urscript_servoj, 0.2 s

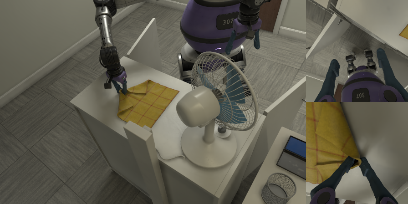R joints 64 85 -76 90 88 -78 -135, 408 -583 822, 0 0 -100, -65 -76 0, 14. L joints 105 -1 -91 69 -76 94 -109, 492 -63 1017, 0 0 -100, 0 -100 0, 100. Torso joints 176. Camera 1214 -428 1617, -66 -1 -75, 12 98 -13
servoj([1.1123, 1.4886, -1.3184, 1.5650, 1.5396, -1.3646, -2.3533]) # right
rq_move(220) # right
servoj([1.8318, -0.0247, -1.5848, 1.2015, -1.3200, 1.6449, -1.9057]) # left
rq_move(0) # left
set_torso([0.176])

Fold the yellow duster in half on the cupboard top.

servoj([1.1129, 1.4949, -1.3165, 1.5622, 1.5433, -1.3677, -2.3628]) # right
rq_move(185) # right
